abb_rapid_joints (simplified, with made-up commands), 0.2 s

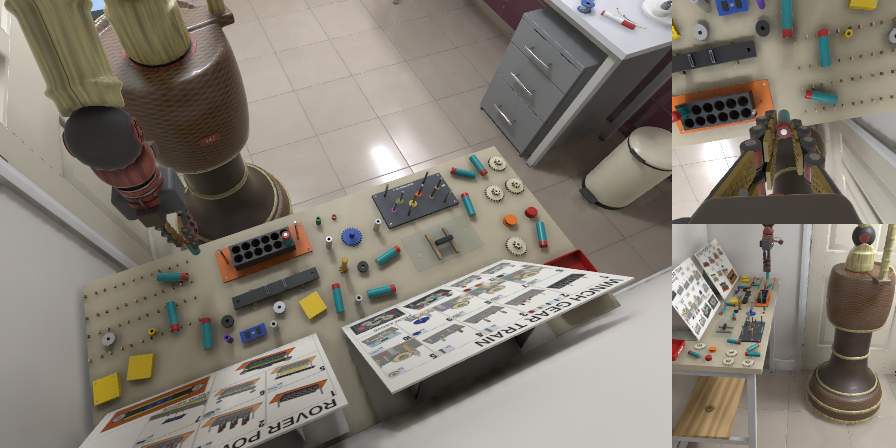R joints 18 12 36 91 0 40 2, 552 -168 154, 1 0 -100, -34 -94 0, 16. Torso joints 250. Base. Camera 963 -107 774, -38 28 -88, 57 82 2
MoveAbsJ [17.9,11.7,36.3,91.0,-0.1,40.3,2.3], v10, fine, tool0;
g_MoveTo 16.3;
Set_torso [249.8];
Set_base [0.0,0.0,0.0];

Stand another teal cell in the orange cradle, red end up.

MoveAbsJ [13.9,11.2,34.8,90.2,0.0,43.7,4.3], v300, fine, tool0;
g_MoveTo 0.2;
